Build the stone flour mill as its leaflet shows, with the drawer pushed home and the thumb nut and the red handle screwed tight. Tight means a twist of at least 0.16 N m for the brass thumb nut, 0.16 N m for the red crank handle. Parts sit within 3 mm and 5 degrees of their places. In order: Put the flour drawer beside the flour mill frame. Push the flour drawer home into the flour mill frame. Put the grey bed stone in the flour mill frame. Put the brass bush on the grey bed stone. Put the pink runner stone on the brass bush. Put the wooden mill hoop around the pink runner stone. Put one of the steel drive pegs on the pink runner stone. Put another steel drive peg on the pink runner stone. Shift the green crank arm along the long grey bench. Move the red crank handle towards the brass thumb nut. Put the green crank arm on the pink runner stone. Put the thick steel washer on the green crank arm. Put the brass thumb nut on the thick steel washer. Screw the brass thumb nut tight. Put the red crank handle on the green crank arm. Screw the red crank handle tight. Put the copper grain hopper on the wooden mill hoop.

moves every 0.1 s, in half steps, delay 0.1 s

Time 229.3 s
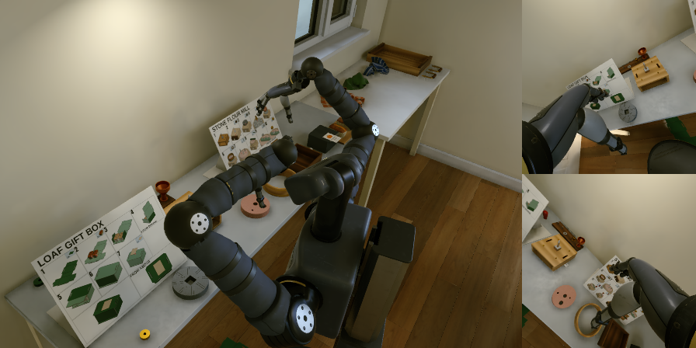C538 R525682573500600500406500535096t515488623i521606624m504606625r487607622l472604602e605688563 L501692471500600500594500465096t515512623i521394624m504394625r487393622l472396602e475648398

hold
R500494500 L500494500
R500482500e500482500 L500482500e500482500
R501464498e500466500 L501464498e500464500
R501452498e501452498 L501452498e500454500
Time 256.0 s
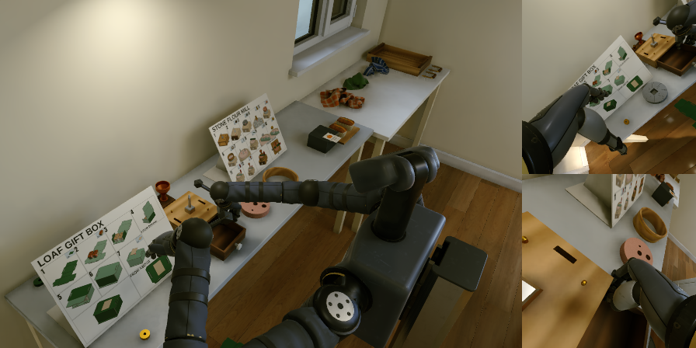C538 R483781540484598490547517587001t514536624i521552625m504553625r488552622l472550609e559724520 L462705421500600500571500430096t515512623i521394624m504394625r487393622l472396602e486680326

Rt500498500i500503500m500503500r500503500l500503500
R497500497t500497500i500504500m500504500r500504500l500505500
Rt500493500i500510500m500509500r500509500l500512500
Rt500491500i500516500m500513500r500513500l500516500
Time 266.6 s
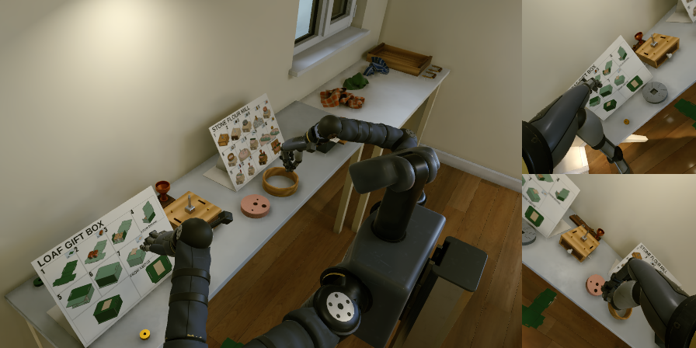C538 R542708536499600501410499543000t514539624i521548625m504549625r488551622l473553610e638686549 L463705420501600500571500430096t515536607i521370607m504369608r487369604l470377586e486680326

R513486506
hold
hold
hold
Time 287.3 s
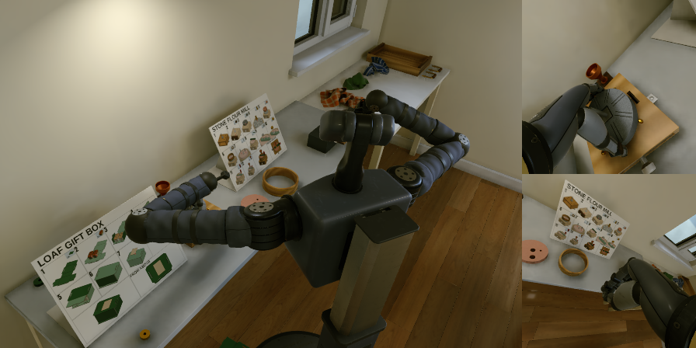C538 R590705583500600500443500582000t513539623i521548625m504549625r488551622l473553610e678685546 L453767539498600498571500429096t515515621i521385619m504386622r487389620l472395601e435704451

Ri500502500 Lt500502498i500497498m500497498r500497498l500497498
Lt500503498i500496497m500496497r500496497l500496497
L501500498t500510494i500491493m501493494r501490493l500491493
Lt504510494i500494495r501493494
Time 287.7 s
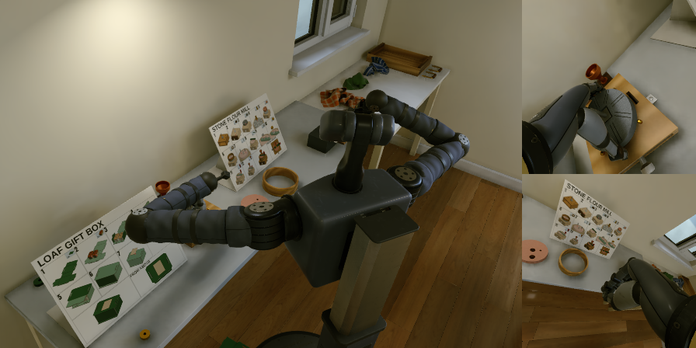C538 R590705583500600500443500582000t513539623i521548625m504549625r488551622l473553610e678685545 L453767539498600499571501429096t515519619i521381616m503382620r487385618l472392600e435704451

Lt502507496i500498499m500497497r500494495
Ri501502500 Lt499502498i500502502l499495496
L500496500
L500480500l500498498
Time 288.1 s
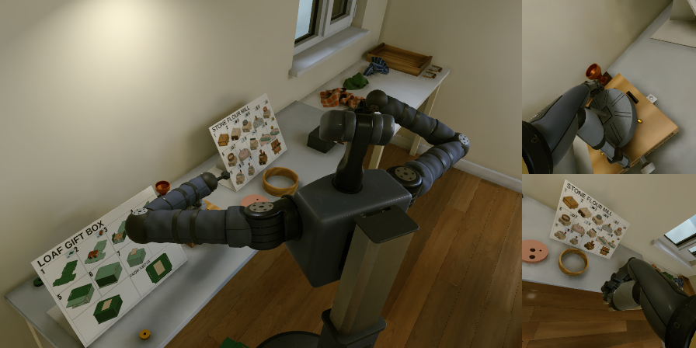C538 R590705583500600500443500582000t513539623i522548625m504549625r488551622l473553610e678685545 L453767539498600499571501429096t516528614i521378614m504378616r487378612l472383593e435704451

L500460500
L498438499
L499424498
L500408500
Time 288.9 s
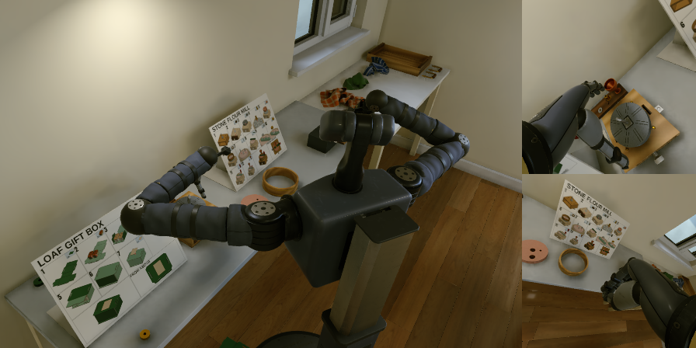C538 R590705583500600500443500582000t513539623i522548625m504549625r488551622l473553610e678685546 L453739539498600499571501429096t515528614i521379614m504378616r487377611l472383592e434694450

L500492500
hold
Ri500502500 L500500500
hold
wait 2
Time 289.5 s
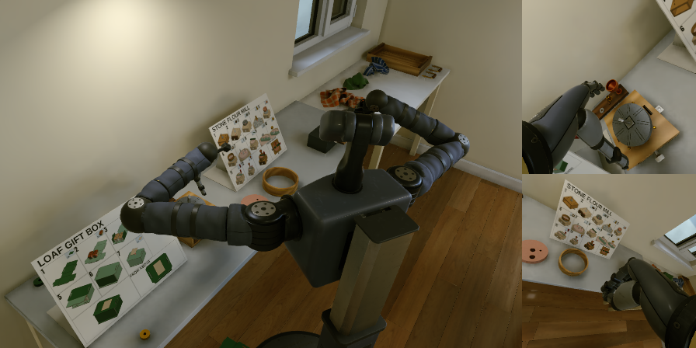C538 R590705583500600500443500582000t513539623i521548625m504549625r488551622l473553610e678685546 L453738539498600498571500429096t515528614i521379614m504378616r487377611l472383592e434694450

hold
L498500499
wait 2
L500502500
hold
L500500500
Lt500498501i501502502m501501500r500502501
Lt501494504i502507505m501505503r500521506l500507506
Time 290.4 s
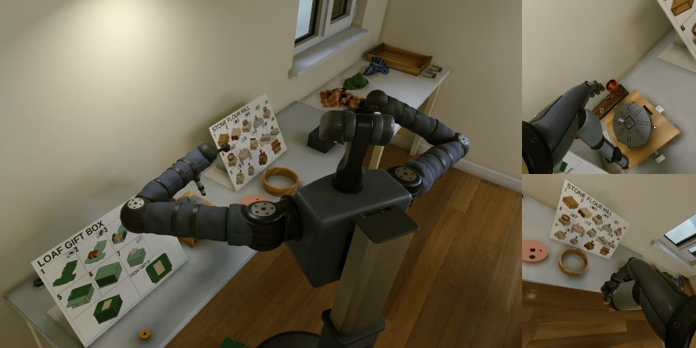C538 R590705583500600500443500582000t513539623i521548625m504549625r488551622l473553610e678685546 L453738539498600498571500429096t515528614i521379614m504378616r487378611l472383592e434694450

Lt501489507i502511507m502510506r500563495l502537514
Lt496486507i502512507m502513508r502575469l506570498
Lt498490506i501509506m502511507r503556451l507569466
Lt501494503m501507504r502522464l505540456
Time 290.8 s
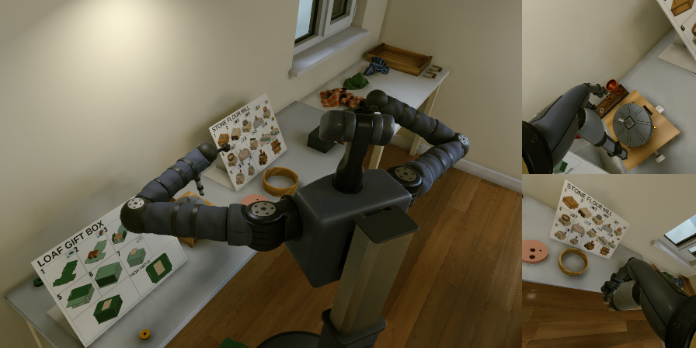C538 R590705583500600500443500582000t513539623i521548625m504549625r488551622l473553610e678685546 L453738539498600498571500429096t513516621i523390622m506389623r488449596l475439602e434694450

Lr501504481l502509469
Lt502500500l500500488
Lr500500496
Lr500500498l500500498
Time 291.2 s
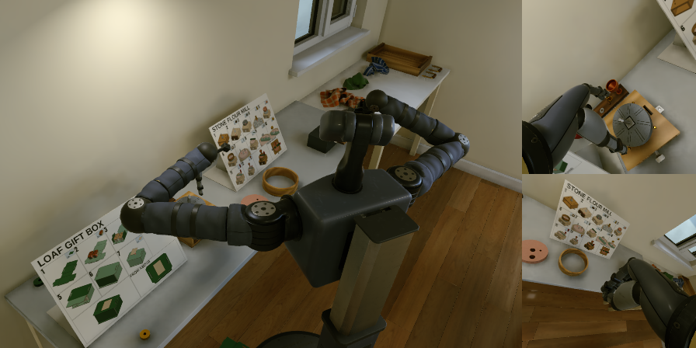C538 R590705583500600500443500582000t513539623i521548625m504549625r488551622l473553610e678685546 L453738539498600498571500429096t515512623i524394624m507394625r490460567l478461560e434694450

hold
hold
hold
Ri500503500
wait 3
L478500510500492500500t500495501i500503501m500502500
L452500521500482500500t500484502i500514501m500510500
L423500533500470500500t499483501i500516501m500512500
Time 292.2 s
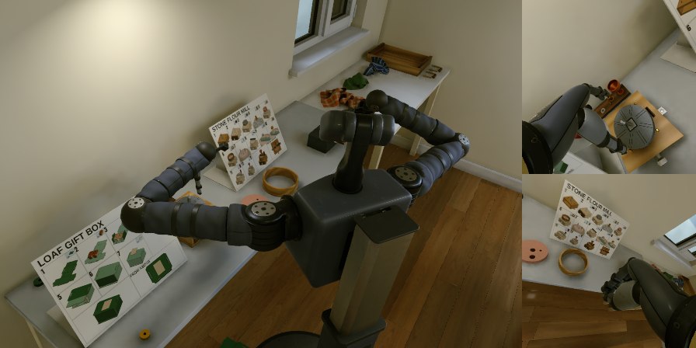C538 R590705583500600500443500582000t513539623i521548625m504549625r488551622l473553610e678685546 L450738540498600498574500432096t516510623i524396625m507395625r490460566l478461560e434694451

L404502542502462499500t499486500i500513500m500512500
L394514545502456499500t500488500i500512500m500512500
L396532546502454501500t500485500i500513500m500512500
L409562539502454501500t500490500i500512500m500512500e515516559
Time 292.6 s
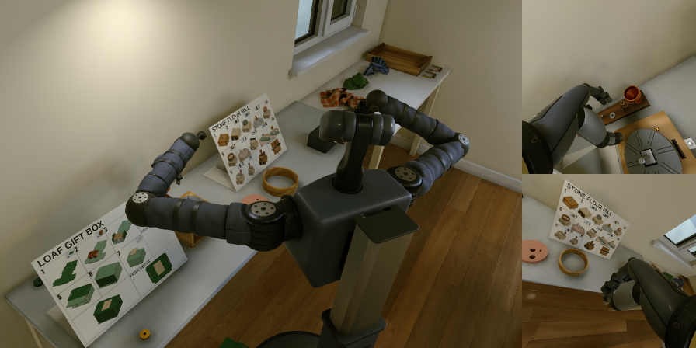C538 R590705583500600500443499582000t513539623i521548625m504549625r488551622l473553610e678685546 L427741550500600499591500460058t515488624i524418625m506413625r490460566l478461560e436696461

L424588531502458501500t500494500i500510500m500512500
L440596526501464502500t500497500i500505500m500511500
L454592519501468502500i500504500m500505500
Ri501503500 L469572513501476502500t500497500m500504500
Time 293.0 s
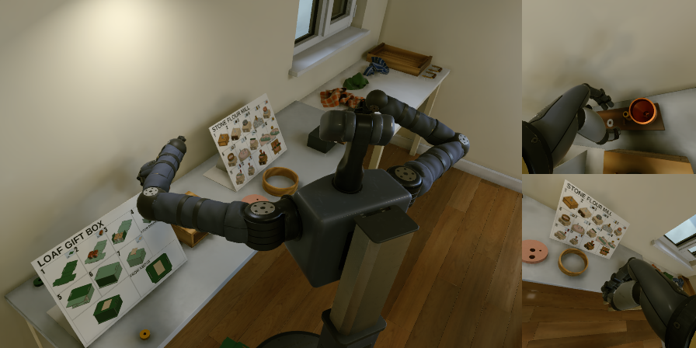C538 R590705583500600500443500582000t513539623i521548625m504549625r488551622l473553610e678685546 L414760556500600499599499486040t515481624i524427625m506426625r490460566l478461560e440703472

L479548508501486502500t500501500i500501500m500501500
L490522505502494501500t500495499i500503499m500504499r500500499l501500499
L498508501502498501500t500498500i500501500m500501500r500501500l501500500
Lt500495500i500502500m500502500r500500499l500500499
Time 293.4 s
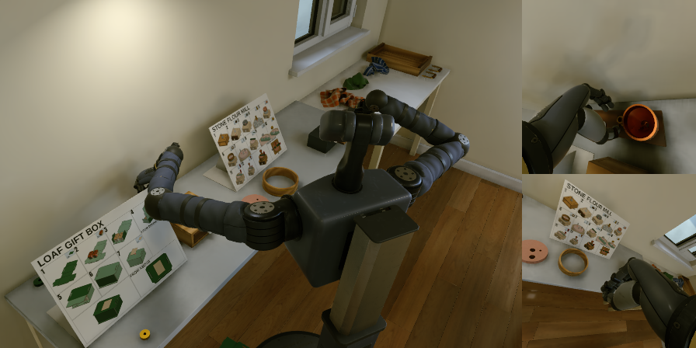C538 R590705583500600500443500582000t513539623i522548625m504549625r488551622l473553610e678685546 L411766557500600500600500493034t515478624i524430625m506429625r490460566l479461559e442706476

Lt500500501i500499501m500499501r500500501l500500501
Li500499500l500499500
Lt500501500m500499500l501500500
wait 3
Ri500502500 L500516500
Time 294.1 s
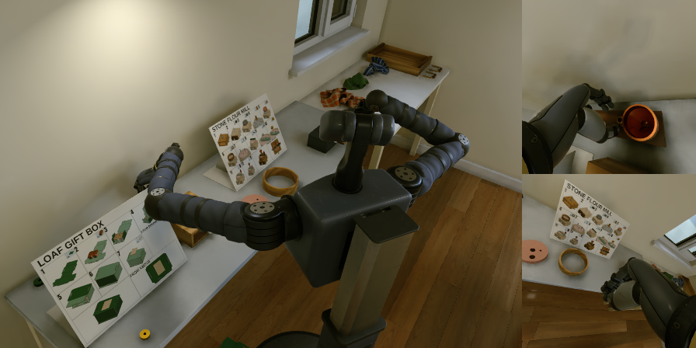C538 R590705583500600500443500582000t513539623i522548625m504549625r488551622l473553610e678685546 L411766557500600500600500493034t515478624i524428625m506428625r490460566l479461559e442706475

L501534498
L502542499
L502542501
L500534500
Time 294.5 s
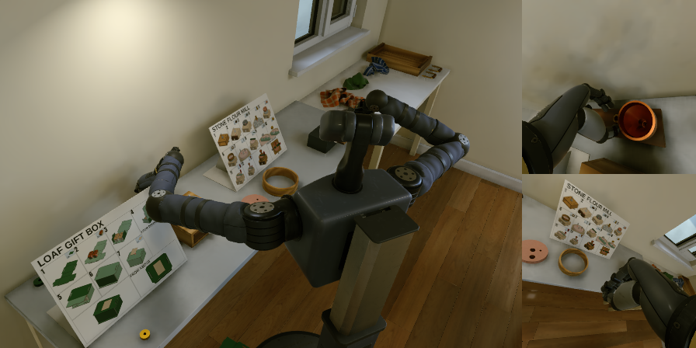C538 R590705583500600500443500582000t513539623i521548625m504549625r488551622l473553610e678685546 L411773557500600500600500493035t515478624i524428625m506428625r490460566l479461559e443709476

L500526500
L500514500
hold
hold
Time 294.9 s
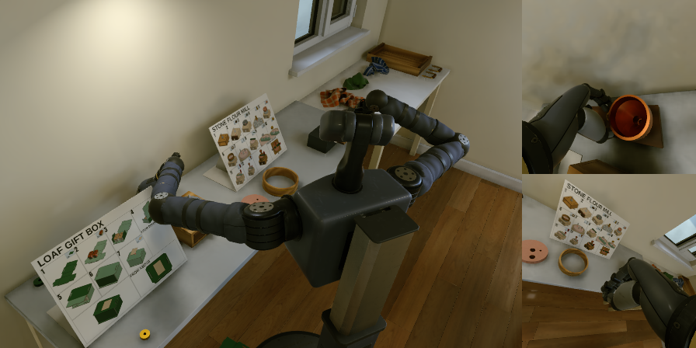C538 R590705583500600500443500582000t513539623i521548625m504549625r488551622l473553610e678685546 L411778557500600500600500493035t515478624i524428625m506428625r490460566l479461559e444711477

Lt500496500i500503500m500504500
Lt500495500i500504500m500505500
Lt500495500i500504500m500505500
Lt500496500i500504500m500505500
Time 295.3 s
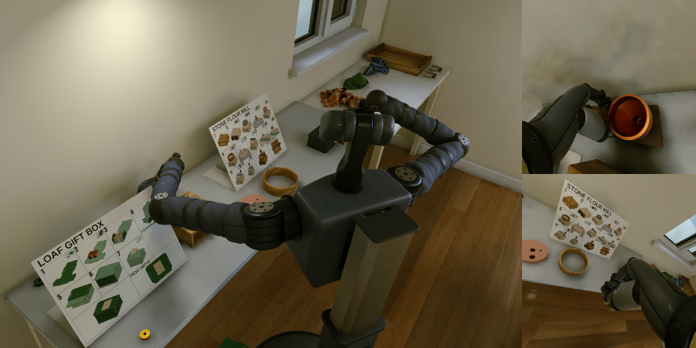C538 R590705583500600500443500582000t513539623i521548625m504549625r488551622l473553610e678685546 L411777557500600500600500493026t515474624i524432625m506432625r490460566l479461559e444711477

Lt500496500i500504500m500505500
Lt500496500i500504500m500505500
Lt500496500i500504500m500505500
Lt500496500i500504500m500505500
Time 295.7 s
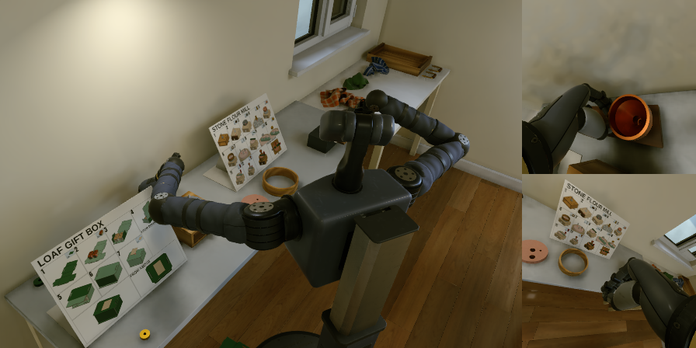C538 R590705583500600500443500582000t513539623i521548625m504549625r488551622l473553610e678685546 L411777557500600500600500493018t515470624i524436625m506438625r490460566l479461559e444711477

Lt500496500i500504500m500505500
Lt500501500i500505500m500501500
Ri501503500 Li500505500
Lt500498499i500501500m500502499
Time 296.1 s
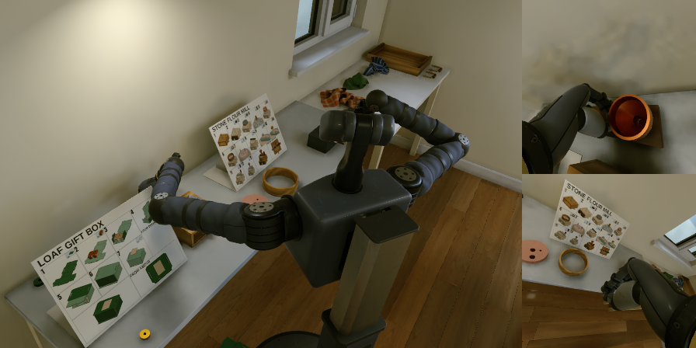C538 R590705583500600500443500582000t513539623i521548625m504549625r488551622l473553610e678685546 L411777557500600500600500493013t515469625i524441626m506440626r490460566l479461559e444711477

Lt500491498i500500499m500504498r500500499
Lt501488497i499501499m500506498r500500497l500500497
Li499502499
Lt500492498i499504499r500500497
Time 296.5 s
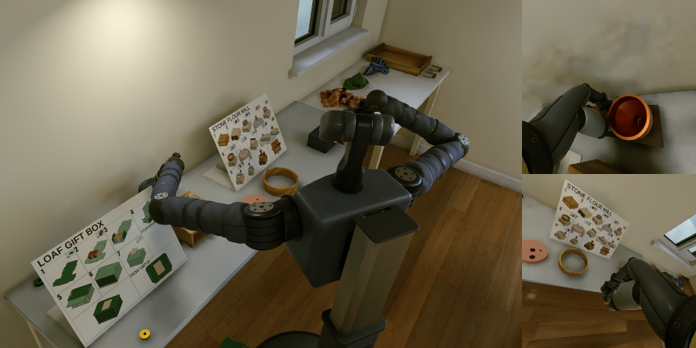C538 R590705583500600500443500582000t513539623i522548625m504549625r488551622l473553610e678685546 L411777557500600500600500493011t516467624i524440625m507441626r490460565l479461558e444711477

Lr500500497l501499497
Lr500500497
hold
L500498500t500491498m499505498r500500497l500500498
L500486500e496486499
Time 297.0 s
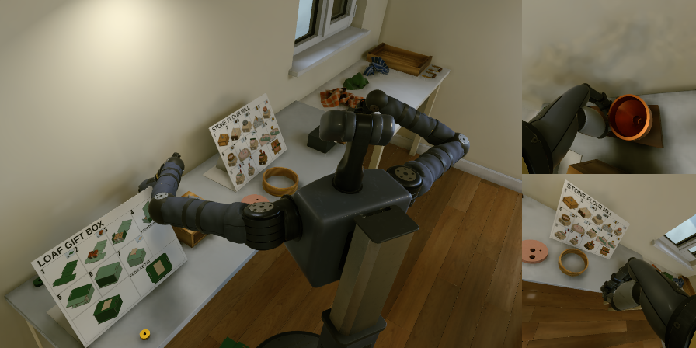C538 R590705583500600500443500582000t513539623i522548625m504549625r488551622l473553610e678685546 L411777557500600500600500493011t515467624i523441625m507441626r490460561l479460554e444711477

Ri500502500 L500470500r500499497l500500498
L499448498t501490497l500499498
L500434492501502498500
L505416478501508498500m500506498r500499499
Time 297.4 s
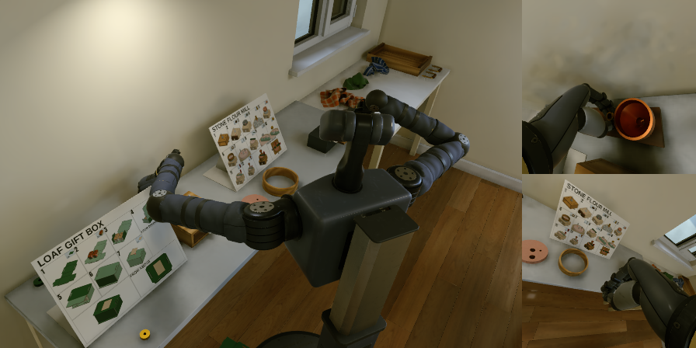C538 R590705583500600500443500582000t513539623i522548625m504549625r488551622l473553610e678685545 L411772557500600500600500493010t515467625i524441625m506441626r490459558l479460552e443708476

L510406461500514500500m500506497l500499499
L512394447500520500500t500490497i499505498m500507497r499499499e467450429
L514388440498522499500t500489496r499499499
L518386434498524499500
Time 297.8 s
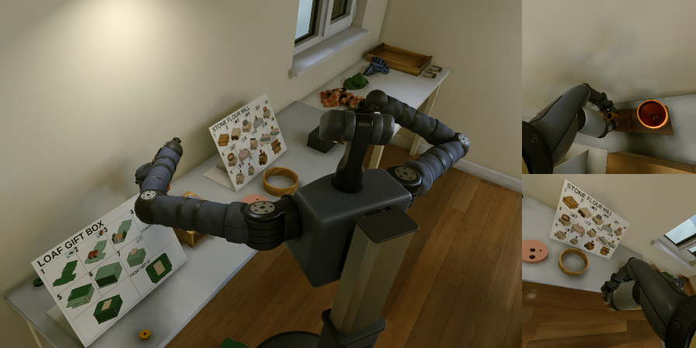C538 R590705583500600500443500582000t513539623i522548625m504549625r488551622l473553610e678685545 L413752550500600501599500484010t516466624i524441625m506442626r490459557l478459551e437700464

L528390435500526500500r500498499
L554414441500526500500t500489497
L581442454498526499500
L607472485498526499500e498484487
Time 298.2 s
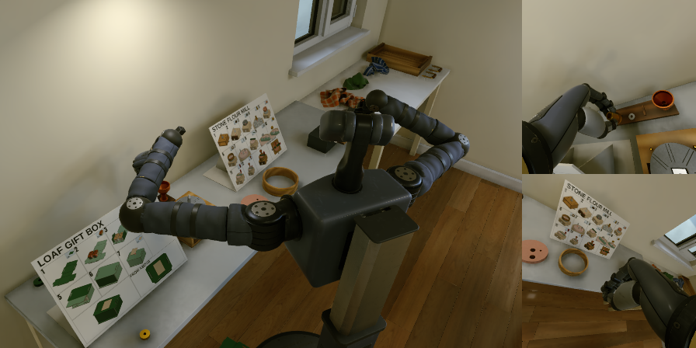C538 R590705583500600500443500582000t513539623i522548625m504549625r488551622l473553610e678685546 L422729535499600501593501464010t516467624i523441625m506442626r490457556l478458551e433691446

L620492512499526498500e502494521
L610514523499522498500e504504541
L589530523499518498500
L560542514498512499500
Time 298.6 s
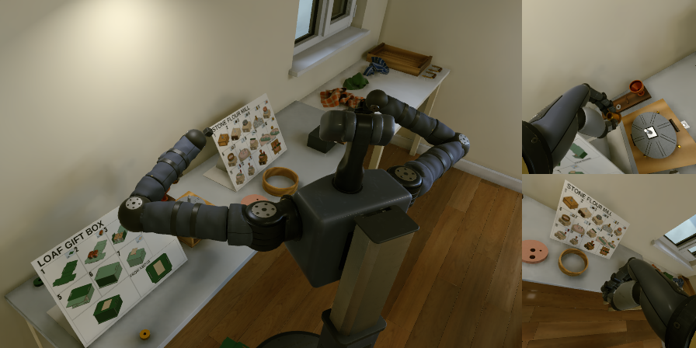C538 R590705583500600500443500582000t513539623i522548625m504549625r488551622l473553610e678685546 L445728537499600500586501449010t516467624i523441625m506442626r490457556l478458551e434691451

L536548507500508500500
L516548503501506498500
L506542502501504498500
L502526501
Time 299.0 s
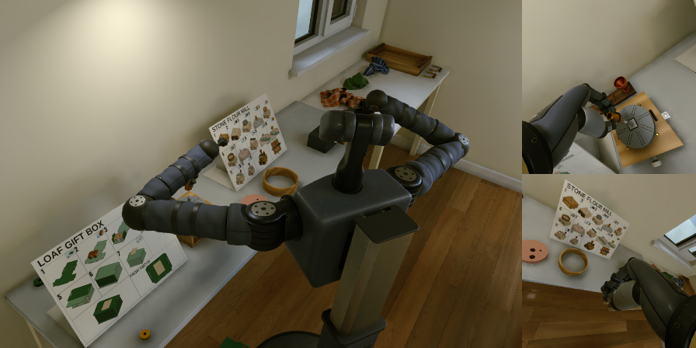C538 R590705583500600500443500582000t513539623i522548625m504549625r488551622l473553610e678685546 L451737539499600500583500444010t516467624i523441625m506442626r490457556l478458551e434694453

hold
hold
hold
hold
L500506500497502503500
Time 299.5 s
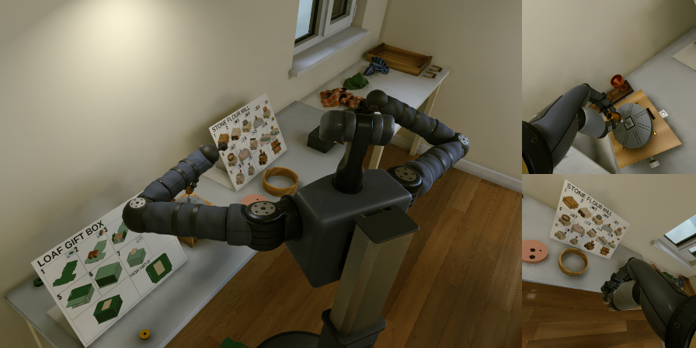C538 R590705583500600500443500582000t513539623i522548625m504549625r488551622l473553610e678685546 L452740539500600500582500443010t516467624i523441625m506442626r490457556l478458551e434696453

L500516500496502507500
L502524501496500505500
L502524501
L500520500499500502500
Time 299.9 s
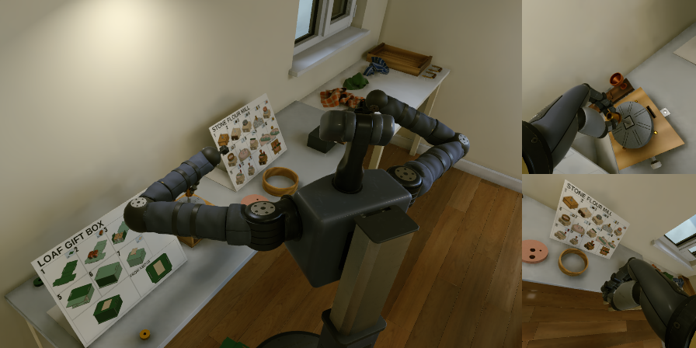C538 R590705583500600500443500582000t513539623i522548625m504549625r488551622l473553610e678685546 L452744539497600498582501443010t516467624i523441625m506442626r490457556l478458551e434697454

L500516500
L500514500
L500512500
Ri500503500
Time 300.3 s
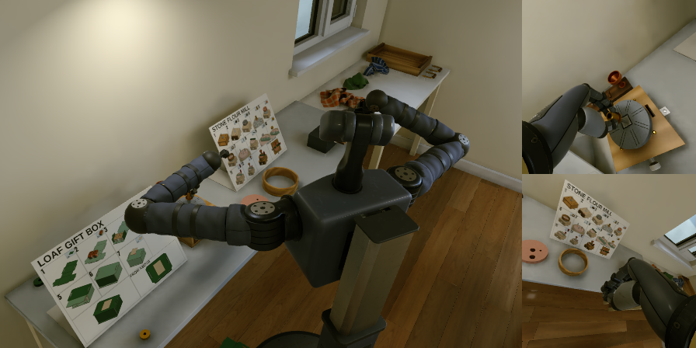C538 R590705583500600500443500582000t513539623i522548625m504549625r488551622l473553610e678685546 L452748539496600498582502443010t516467624i523441625m506442626r490457556l478458551e435699455

L501502498
hold
hold
L500514500
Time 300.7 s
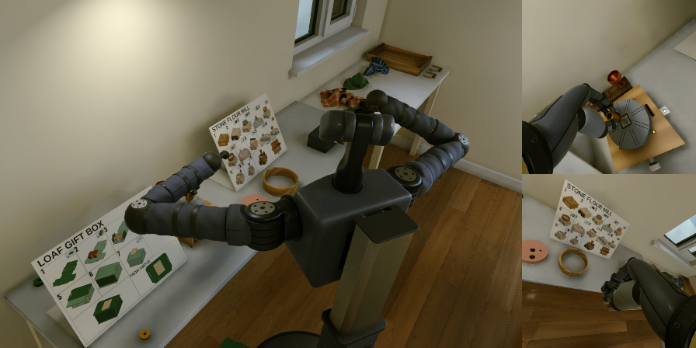C538 R590705583500600500443500582000t513539623i521548625m504549625r488551622l473553610e678685546 L452748539496600498582502443010t516467624i523441625m506442626r490457556l478458551e435699454

L500528500
L500536500e501504502
L500534500e501504502
L500532500
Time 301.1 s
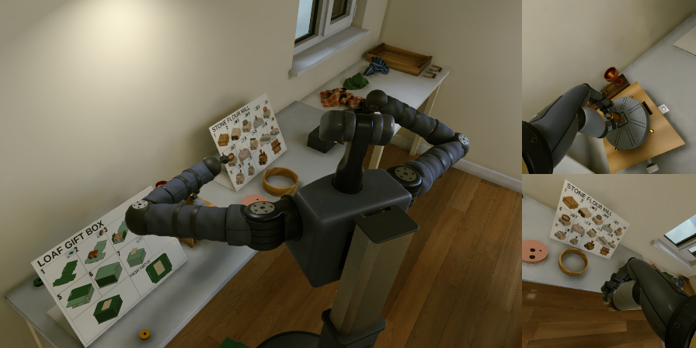C538 R590705583500600500443500582000t513539623i521548625m504549625r488551622l473553610e678685546 L452754539496600497582502443010t516467624i523441625m506442626r490457556l478458551e435700455

L500528500
L500516500
hold
hold
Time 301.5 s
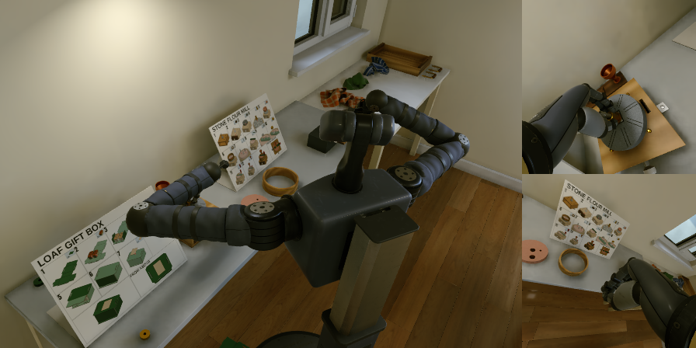C538 R590705583500600500443500582000t513539623i521548625m504549625r488551622l473553610e678685546 L452759539496600498582502443010t516466624i523441625m506442626r490457556l478458551e435702455

L500502500t499494498i500502499m500504498
Lt500501500i500501500m500501500
Lt500502500i500498500m500498500
Lt500503500i500497500m500497500
Lt500503500i500496500m500496500
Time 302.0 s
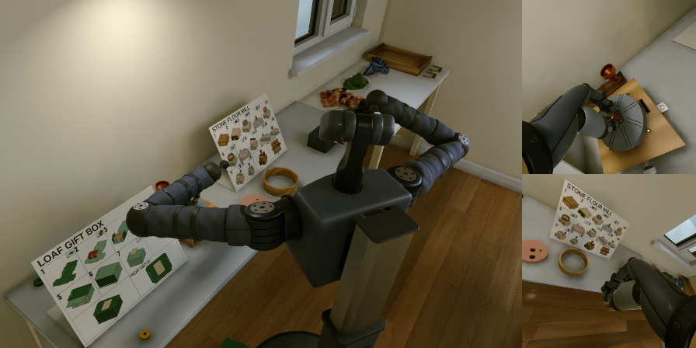C538 R590705583500600500443500582000t513539623i521548625m504549625r488551622l473553610e678685546 L452759539496600498582502443013t515469624i524440625m506440626r490457556l478458551e435702455

Lt500507500i500492500m500490500r500501502l500501501
Lr500504504l501502505
Lm500494500r500501505l500501504
Li500498501r500501503l501502504
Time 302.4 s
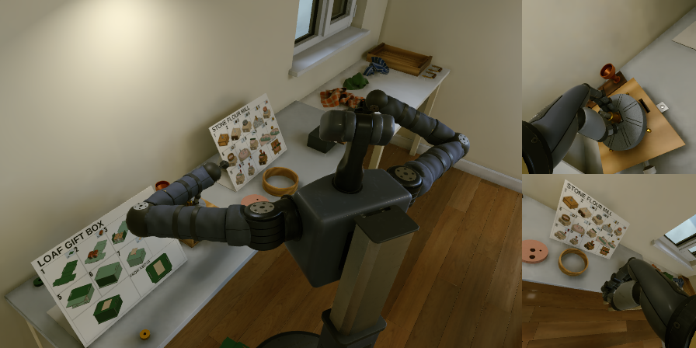C538 R590705583500600500443500582000t513539623i521548625m504549625r488551622l473553610e678685545 L452759539496600498582502443028t515475624i524432625m506431626r490459559l478460553e435702455

Lr500500506l500501504
L500490500i500499500r500501505l501501504
L500476500
L500460500r500500502
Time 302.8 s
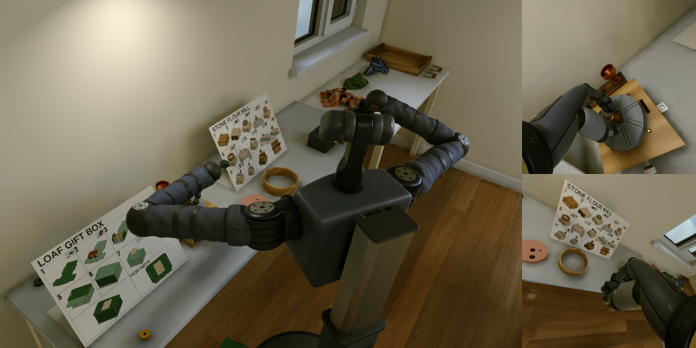C538 R590705583500600500443500582000t513539623i521548625m504549625r488551622l473553610e678685545 L452758539496600498582502443030t515476624i524431625m506430626r490460565l479461558e435702455

L501450498l500500501
L500440500
L498434499
L500438500
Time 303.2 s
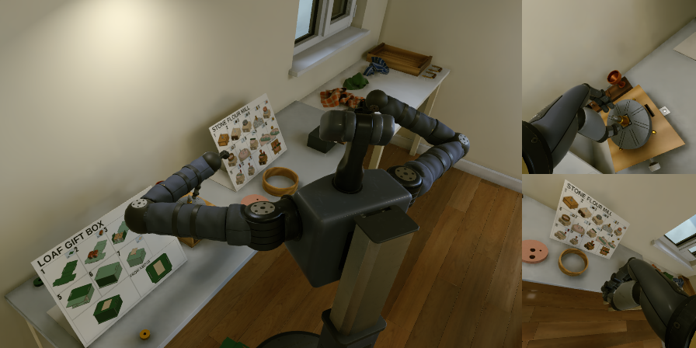C538 R590705583500600500443500582000t513539623i521548625m504549625r488551622l473553610e678685546 L452744539496600498582502443030t515476624i524431625m506430626r490460566l479461560e434697454

L500452500
L500470500
hold
hold
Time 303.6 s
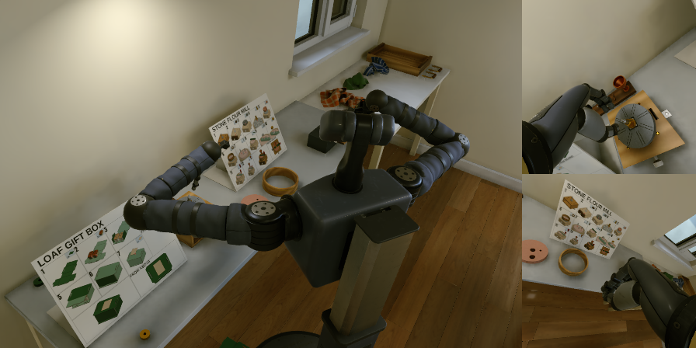C538 R590705583500600500443500582000t513539623i521548625m504549625r488551622l473553610e678685546 L452737539496600498582502443030t515476624i524431625m506430626r490460566l479461560e434695455

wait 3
Lt500502501i500497501
Lt500515502i500481500m500490500r500501505l500500501
Ri501502500 Lt500537497i500461494m500471498r498491529l501500515
Lt500551486i498453486m498454490r496456547l497479541
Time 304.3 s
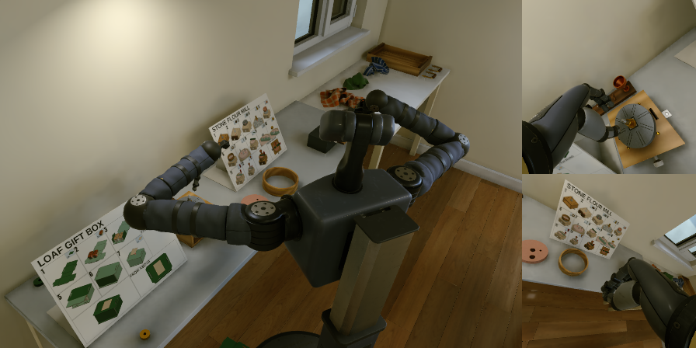C538 R590705583500600500443500582000t513539623i521548625m504549625r488551622l473553610e678685546 L452738539496600498582502443047t515484626i524420626m506425626r490460569l479461560e434695455

Lt500542483i497461484m498452483r496420535l490439540
Lt498526485i497478488r496426513l489416508
Ri500503500 Lt500510492i499488493m499484491r502456495l491436486
Lt500505495i500495496m499494496r502480491l499473484
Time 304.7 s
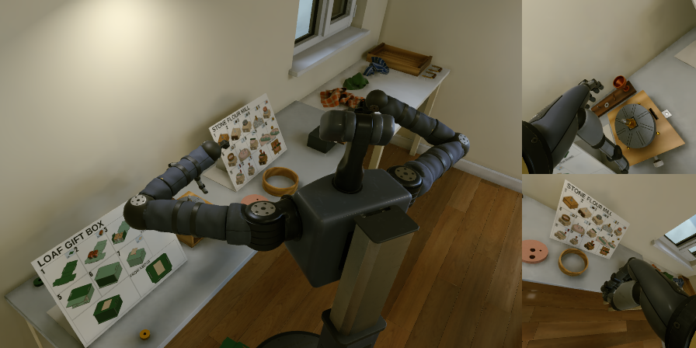C538 R590705583500600500443500582000t513539623i522548625m504549625r488551622l473553610e678685546 L452738539496600498582502443096t514534609i521373609m504372610r485380611l468384593e434695455

Lr502489494l502492492
L510502503500510500500t500496504i500506505m500505504r501500502l504501501e499492498
L524510510500528500500t500496504i500505504m500505504r500503504
L538516518501544498500t500496504i500505504m500505504r500505504
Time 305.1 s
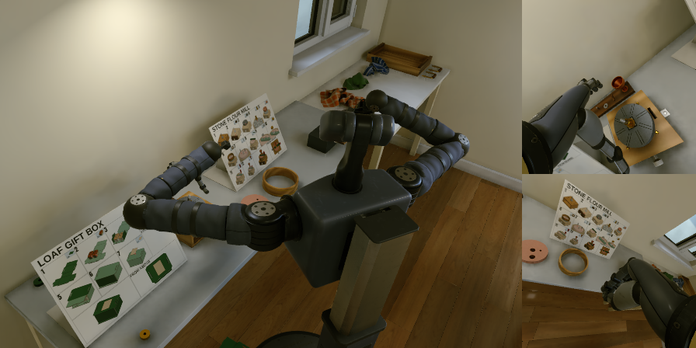C538 R590705583500600500443500582000t513539623i521548625m504549625r488551622l473553610e678685546 L454738540496600498576502436096t515533610i521375611m504374611r488374609l471379589e434694454

L550522522501558498500i500501500m501500500
L556524523501564498500t500496502i500502501m500501500
L557526526501566498500t500499501i500499500m500499500
L557526526501566498500t500498501i500501501m500501501
